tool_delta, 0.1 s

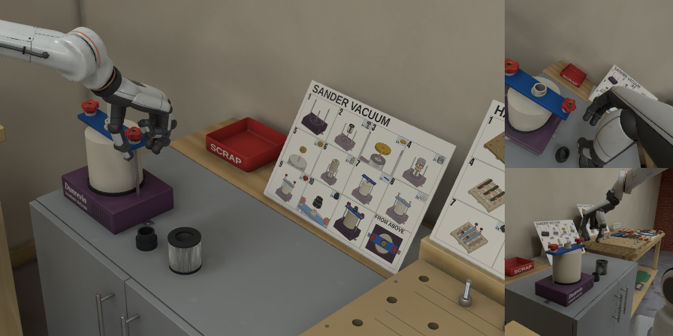R -226 883 1547, 0 100 0, 77 0 64, 40, tips 22 38 175, 33 99 177, 9 100 177, -14 57 92, -30 56 83. Base. Camera 1114, 1 51 86, 100 -1 0

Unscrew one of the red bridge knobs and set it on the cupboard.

R533515464500500508503t499493501i500502500m500501501r500500502l500500501 B500500500
